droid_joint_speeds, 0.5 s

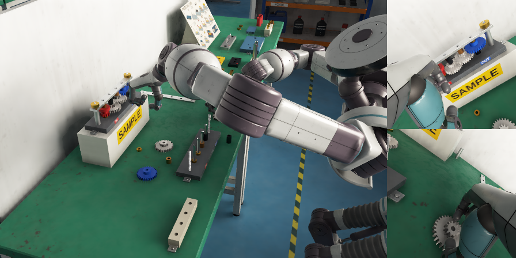R joints 109 63 -72 132 50 -80 65, 664 -200 13, 6 0 -100, 100 6 6, 25, tips 24 26 133, 25 88 135, 9 54 93. L joints -13 141 56 101 82 -58 66, 847 163 204, 7 0 -100, -100 -5 -7, 16, tips 25 -32 134, 25 -84 135, 8 -55 93. Torso joints 281. Base. Camera 265 1194 877, 30 -78 -55, -93 -36 0

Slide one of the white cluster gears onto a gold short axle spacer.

[-0.01, 0.00, 0.00, 0.00, -0.01, 0.01, 0.00, 0.88, 0.000, 0.011, 0.001, 0.000, -0.011, 0.000, 0.000, 0.000, 0.000, 0.00, 0.00, 0.00, 0.00, 0.00, 0.00, 0.00, 0.86, 0.000, 0.000, 0.000, 0.000, 0.000, 0.000, 0.000, 0.000, 0.000, 0.000, 0.000, 0.000, 0.000]
